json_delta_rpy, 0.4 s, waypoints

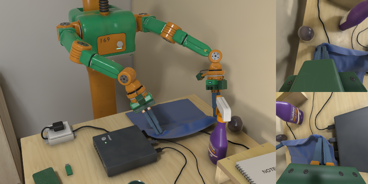R 540 23 810, 41 34 -85, -21 -87 -44, 3. L 541 285 805, 41 -15 -90, 25 -93 27, 3. Camera 1252 -361 1420, -80 35 -49, 41 91 -2

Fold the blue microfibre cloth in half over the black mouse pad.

{"right": {"position": {"x": 0.3, "y": -0.1, "z": 0.4}, "rotation": {"roll": 0.0, "pitch": 0.0, "yaw": -0.1}, "grip": 0.34}, "left": {"position": {"x": 0.0, "y": 0.2, "z": 0.0}, "rotation": {"roll": -0.1, "pitch": 0.0, "yaw": 0.1}, "grip": 0.39}}
